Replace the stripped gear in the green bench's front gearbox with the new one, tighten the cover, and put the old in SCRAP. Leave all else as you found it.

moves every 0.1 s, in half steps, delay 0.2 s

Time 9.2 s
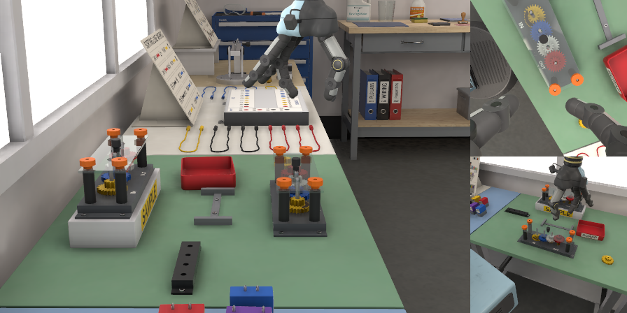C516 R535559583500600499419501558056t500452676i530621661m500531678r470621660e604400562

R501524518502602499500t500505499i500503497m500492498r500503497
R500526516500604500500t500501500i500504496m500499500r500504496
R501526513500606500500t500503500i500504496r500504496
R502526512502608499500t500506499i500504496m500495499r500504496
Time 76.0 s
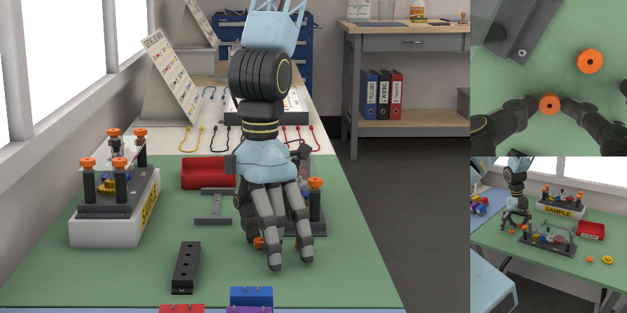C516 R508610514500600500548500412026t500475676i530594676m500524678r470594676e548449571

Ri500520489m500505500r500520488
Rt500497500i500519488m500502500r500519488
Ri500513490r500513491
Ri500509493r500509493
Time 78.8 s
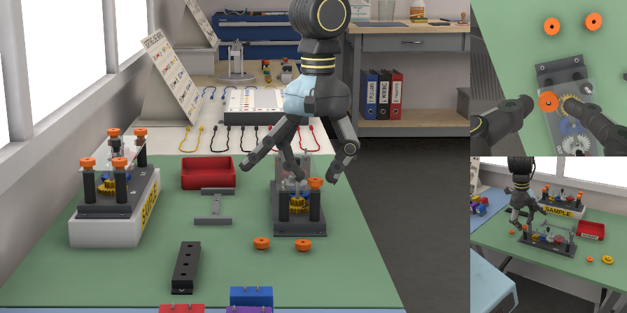C516 R534587535500600499404500529036t500469676i530622660m500529678r470624658e578413551

hold
hold
Rt500503500i500503497m500497500
R499500503t500505500m500495500
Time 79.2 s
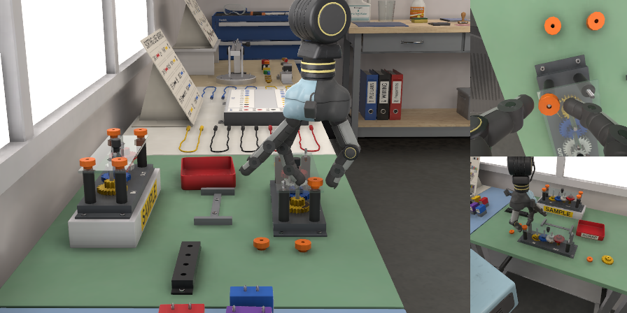C516 R534589535500600500404500529036t500469676i530622660m500529678r470624657e577414551

Rm500495500
Rt500505500m500495500
Rt500504500m500495500
Rt500504500m500495500
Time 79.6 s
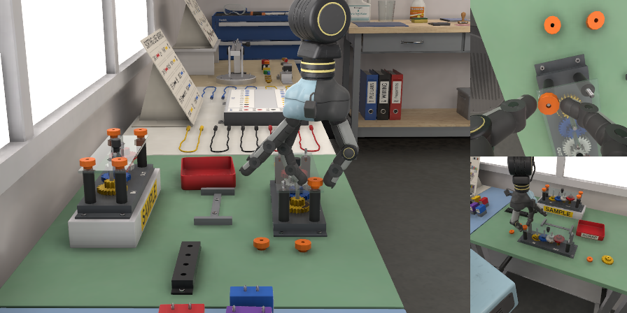C516 R534589536500600500404500528029t500473676i530621660m500525678r470624657e577414551

Rt500502499m500495498
Rt500509497i500501499m500486494r500497503
Rt500515494i500497503m500477490r500493506
Rt500516493i500493505m500475489r500491508
R502500499500476500500t500517494i500492506m500475490r500492506
R502500499500436500500t500516494i500492506r500492506e497504536
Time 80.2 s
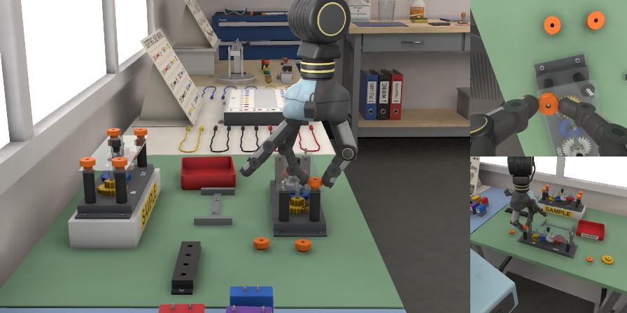C516 R534589536500600500404500528022t500476676i530620661m500521678r470623659e577414551

R502498499500406500500i500492505r500494505
R500498500500396500500m500474489
R502498499500394500500
R500500500498394501500i500495503r500498501
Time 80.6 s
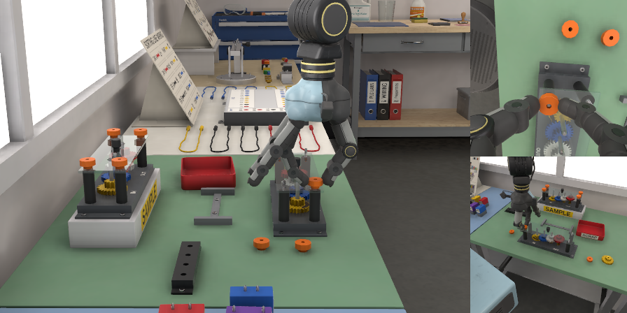C516 R534589535500600500400500499021t500477675i530611668m500521678r470610669e577415556

R502500499498394501500i500493504r500496502
R502498499500396500500r500495503
R502498499500396500500r500495503
R500500500500394500500i500498501r500495503e496524566
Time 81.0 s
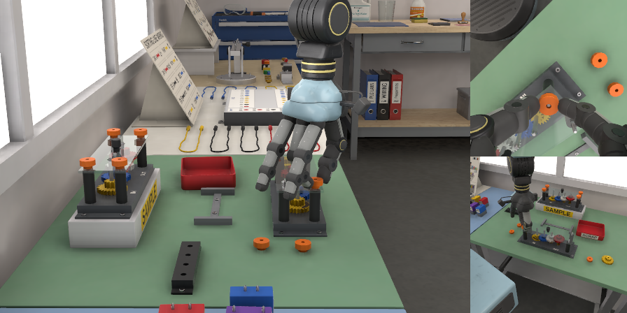C516 R534589536500600500429500430021t500477675i530604672m500521677r470608670e576417567

R500500500500418500500
R502498499500458500500
R502498499
hold
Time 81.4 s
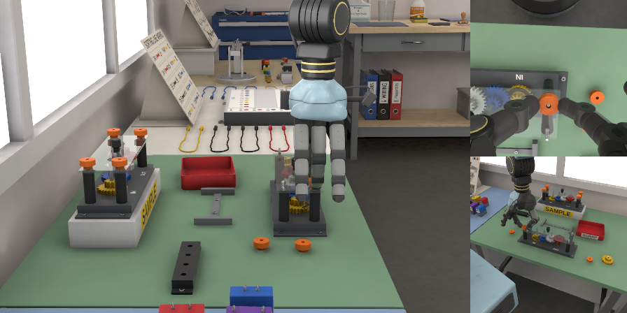C516 R534589536500600500502500400021t500477675i530599675m500521677r470601674e575421578

hold
R498500497t500508497m500487495
R493498492t500499500m500499500
R485498481m500501500
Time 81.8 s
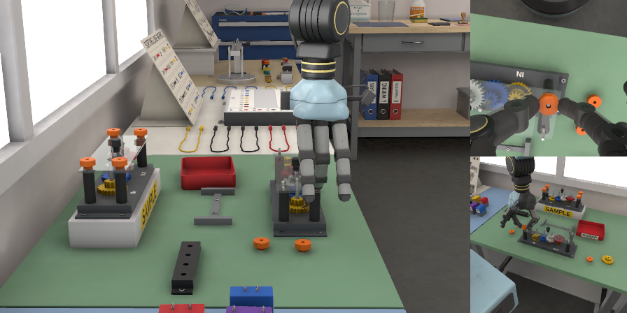C516 R534589536500600500507500400021t500477675i530599675m500521677r470600674e575421579

R475498472
R473500465t500502499m500502500
R479500459m500502500
R497502458t500503498m500505500
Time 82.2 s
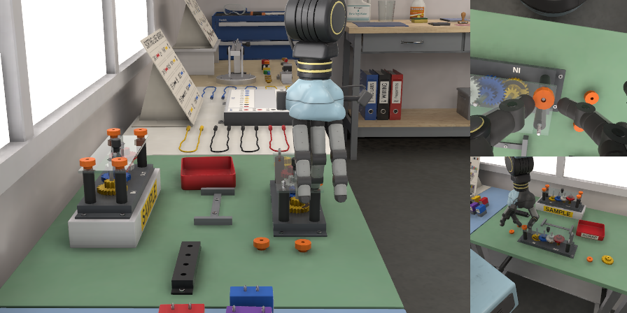C516 R531589533500600500507500400028t500470677i530599675m500521677r470600674e574422578

R517502461
R534500470t500503498
R542500481
R548500496
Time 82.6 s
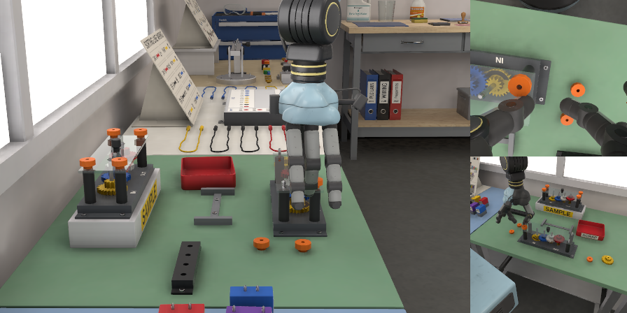C516 R529589526500600500507500400031t500470676i530599675m500524678r470600674e571423574

R545500511
R533500527t500498501
R518500540t500498501i500512493m500501500r500511493
R496500541t500497501i500516490r500514491
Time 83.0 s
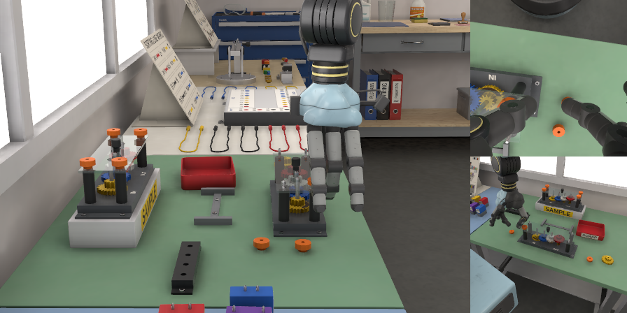C516 R538589523499600500507500400030t500473674i530599675m500526678r470600674e573420569

R478500538t500497501i500519487r500514491
R465500524r500512491
R457500510t500497502
R457502497
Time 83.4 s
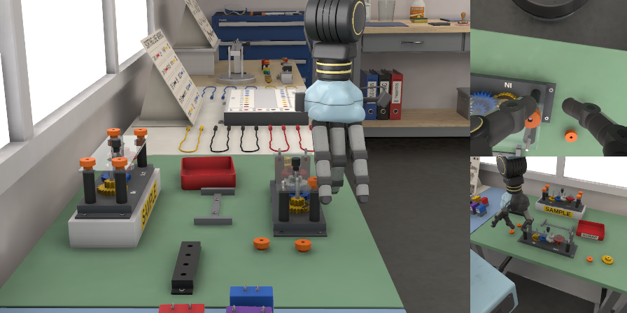C516 R540589531500600500506500400032t500472675i530613666m500527678r470613667e576419574

R463502487r500503498e479520512
R469500474t500504499r500503498e479518503
R476500465t500506499r500503497e481512490
R495500459t500507498r500502498e487504477
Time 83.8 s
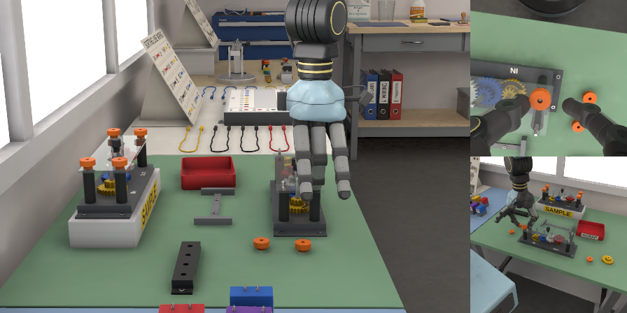C516 R532589532500600500506500400039t500465677i530619661m500527678r470617664e573422578

R514500460t500508498r500502498e493496472
R533500468t500508498r500502498e502490471
R543500478t500506499e509486475
R554500495e515482482
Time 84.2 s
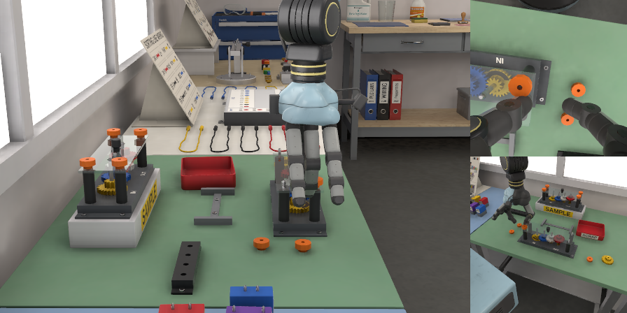C516 R529589525500600500507500400036t500468676i530619661m500527678r470616664e570423574

R547500510t500499500r500506495e517482490
R531500526t500497501i500502499r500508494e518486508
R517500539t500496501i500503498e516492521
R498500542t500496501i500503497r500508493e510500531
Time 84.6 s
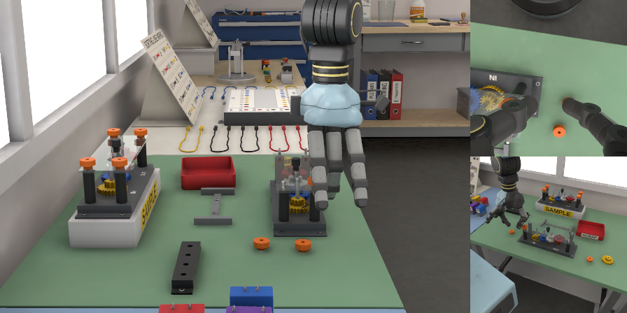C516 R537589523499600500507500400030t500475675i530619661m500527678r470613666e573420570

R479500537e501506531
R465500524t500495501i500502498e494512526
R457500510i500503498e490514519
R457500497t500499500i500503497e485518511
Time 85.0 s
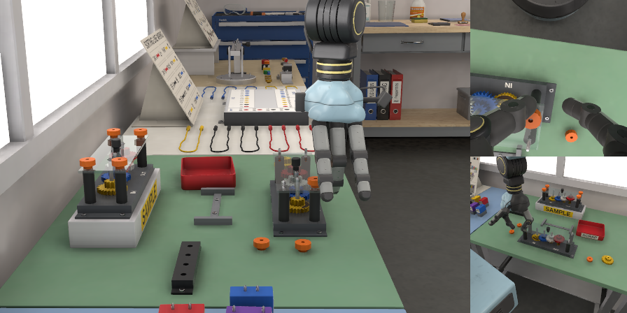C516 R540589531500600500506500400032t500472675i530620661m500527678r470623659e576419575

R460500486i500504497e483516503
R467500475t500504499i500502498e480514493
R478500464t500505499e482510485
R496500461t500506499e487502477
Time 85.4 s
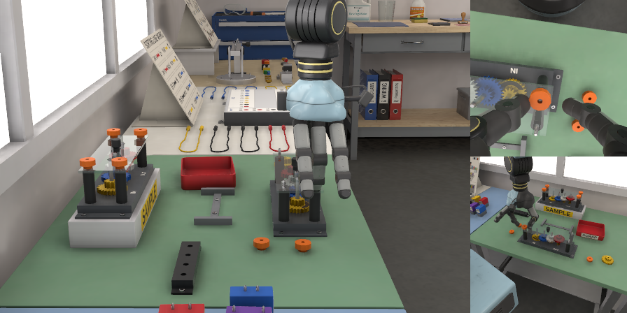C516 R533589533500600500506500400039t500465677i530622660m500527678r470624658e573422578

R514498460t500507498e493496472
R532500466t500508498e501490472
R545500477e508486473
R556500494t500505499e514482481
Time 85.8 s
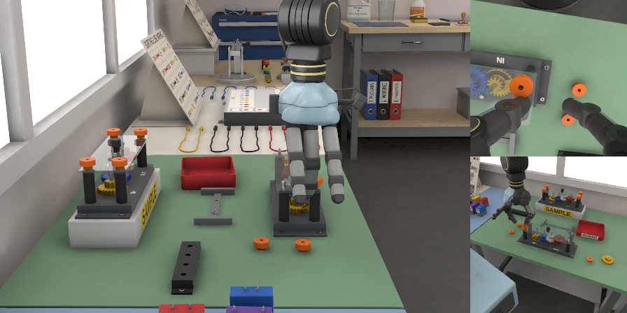C516 R529589526500600500507500400037t500467676i530623658m500527678r470624658e570423575

R550500511e519482489
R533500527499502498500t500498501e520486507
R517500539t500496501e517492522
R496500541t500496501i500501499
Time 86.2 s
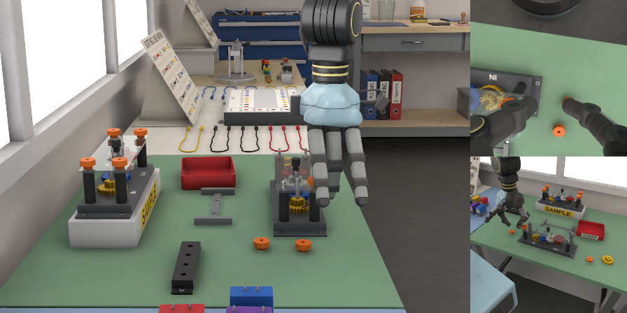C516 R538589524499600500507500400030t500474674i530623658m500527678r470624658e573420570

R478500535t500496501
R465500524t500496501
R457500510
R459500496
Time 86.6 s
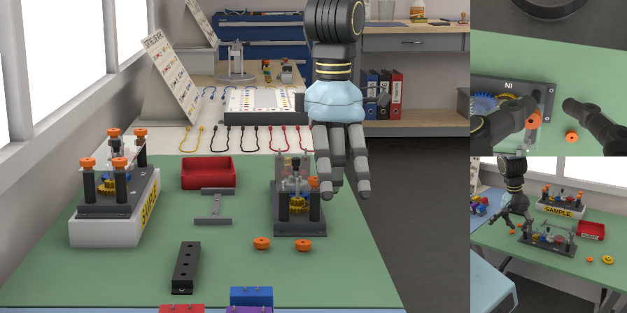C516 R540589530500600500506500400031t500473675i530624658m500527678r470624658e576419575

R462500485
R467500475
R476500465t500505499
R495500459t500506499
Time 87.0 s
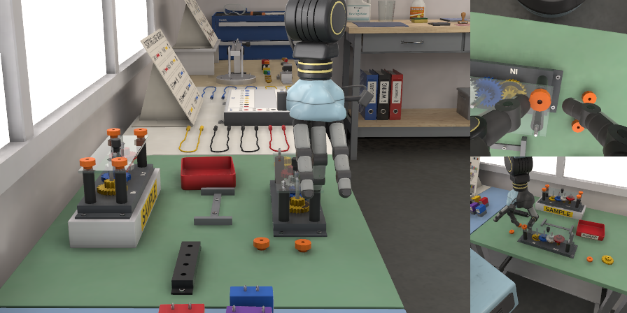C516 R533589533500600500506500400039t500465677i530624657m500527678r470624658e573422578

R514500460t500507499
R532500466t500508499
R545500477t500506499
R558500493t500505499
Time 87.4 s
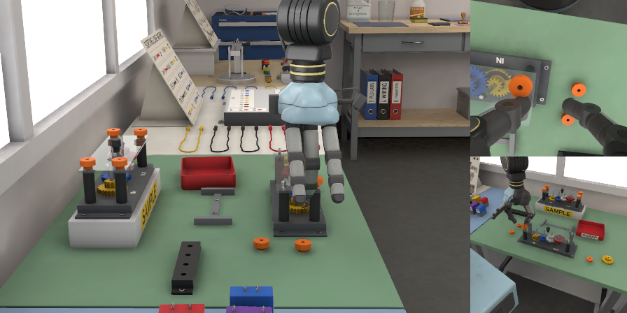C516 R529589525500600500507500400037t500467676i530624657m500527678r470624658e571423574

R550500511
R533500527t500498500
R517500539t500496501r500501499
R496500541t500496501e509502536
